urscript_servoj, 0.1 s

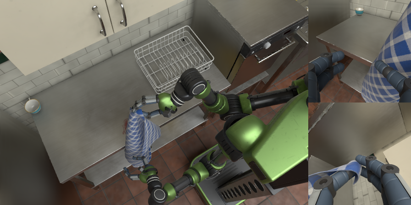R joints -65 63 89 22 -104 30, 365 488 1493, 39 91 -14, 54 -10 84, 0, tips 0 -6 145, 12 2 147, -12 3 147. L joints 91 -1 117 78 -113 36, 285 605 1082, 81 41 -42, 45 -89 -3, 52, tips 0 35 145, 12 -34 146, -12 -34 147. Torso joints 698. Camera 12 596 2360, 36 -19 -91, -51 -86 -3
servoj([-1.1292, 1.0944, 1.5492, 0.3893, -1.8185, 0.5229]) # right
rq_move(255) # right
set_thumb([0.000, -0.006, 0.145]) # right
set_index([0.012, 0.002, 0.147]) # right
set_middle([-0.012, 0.003, 0.147]) # right
servoj([1.5934, -0.0260, 2.0498, 1.3675, -1.9798, 0.6281]) # left
rq_move(151) # left
set_thumb([0.000, 0.035, 0.145]) # left
set_index([0.012, -0.034, 0.146]) # left
set_middle([-0.012, -0.034, 0.147]) # left
set_torso([0.698])

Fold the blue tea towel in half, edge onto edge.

servoj([-1.0732, 1.1096, 1.5361, 0.5246, -1.8480, 0.4400]) # right
set_thumb([0.000, 0.015, 0.133]) # right
set_index([0.012, -0.015, 0.138]) # right
set_middle([-0.012, -0.016, 0.138]) # right
servoj([1.5920, -0.0267, 2.0509, 1.3666, -1.9788, 0.6284]) # left
rq_move(149) # left
set_middle([-0.012, -0.034, 0.146]) # left
